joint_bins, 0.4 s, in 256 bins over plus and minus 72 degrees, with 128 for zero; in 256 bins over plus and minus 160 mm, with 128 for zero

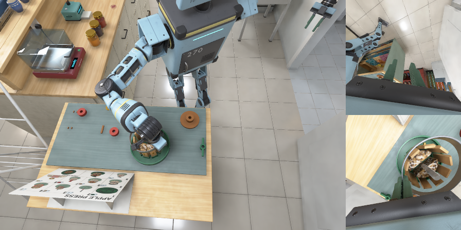R joints 83 66 -58 94 83 -104 -88, 462 -452 186, 0 0 -100, -93 -37 0, 2. L joints 60 118 -61 85 139 -85 -101, 234 640 248, 20 -44 -88, 92 38 2, 34. Torso joints 492. Base. Camera 765 -473 1051, -43 16 -89, 44 90 -4

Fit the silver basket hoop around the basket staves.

127 128 128 129 128 129 129 0 128 128 128 128 128 128 128 78 128 128 128 128
